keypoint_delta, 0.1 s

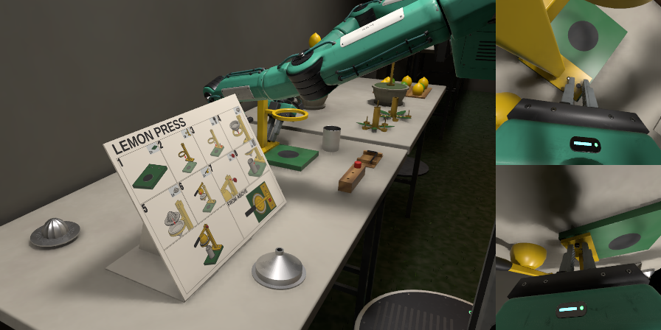R 76 459 1340, -33 86 -39, 77 1 -63, 16. L 21 459 1246, 52 86 -2, -3 0 -100, 16. Base. Camera 500, 0 39 92, 100 0 0

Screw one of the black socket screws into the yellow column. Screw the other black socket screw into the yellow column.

R485499508516501478541500487 L505500475507501544474501552 B500500500
